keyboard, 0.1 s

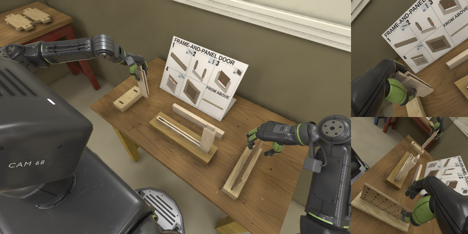R 273 528 250, 0 100 0, -79 0 62, 36, tips 15 22 124, 24 72 125, 6 72 125, -10 40 66, -21 39 60. L -171 513 606, 0 100 0, -62 1 -79, 15, tips 16 -34 124, 24 -64 125, 6 -64 125, -10 -43 56, -22 -42 51. Base. Camera 1535, -1 81 59, 100 2 0

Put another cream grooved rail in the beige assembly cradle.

L> d13 s18 x15
